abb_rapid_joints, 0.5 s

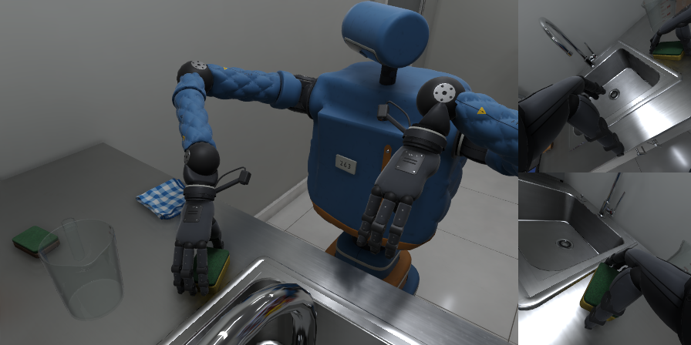R joints -62 146 62 95 81 -33 49, 634 -96 20, 1 19 -98, 91 41 9, 96, tips 17 -13 122, 29 106 123, 6 107 125, -18 107 121. L joints 109 47 -68 127 76 -102 75, 472 175 167, 0 0 -100, -100 0 0, 96, tips 17 13 122, 29 -106 123, 6 -107 125, -18 -107 121. Torso joints 271. Camera 994 329 563, -67 -55 -51, -63 78 -1
T_ROB_R: MoveAbsJ [-61.5,146.4,61.7,94.6,81.2,-32.7,49.0], vmax, fine, tool0;
T_ROB_R: g_MoveTo 96.0;
T_ROB_R: Set_thumb [17.2,-13.4,121.6];
T_ROB_R: Set_index [29.1,106.1,123.1];
T_ROB_R: Set_middle [5.6,106.6,124.8];
T_ROB_R: Set_ring [-18.0,107.2,121.5];
T_ROB_L: MoveAbsJ [109.2,46.8,-68.1,126.9,76.2,-102.1,75.2], vmax, fine, tool0;
T_ROB_L: g_MoveTo 96.0;
T_ROB_L: Set_thumb [16.9,12.6,122.0];
T_ROB_L: Set_index [29.1,-106.0,123.5];
T_ROB_L: Set_middle [5.6,-106.9,124.6];
T_ROB_L: Set_ring [-18.0,-107.0,121.0];
Set_torso [271.2];

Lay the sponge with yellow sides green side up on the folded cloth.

T_ROB_R: g_MoveTo 68.5;
T_ROB_R: Set_thumb [17.3,-3.0,123.1];
T_ROB_R: Set_index [27.3,92.2,124.6];
T_ROB_R: Set_middle [5.6,93.4,124.6];
T_ROB_R: Set_ring [-17.1,93.7,121.3];
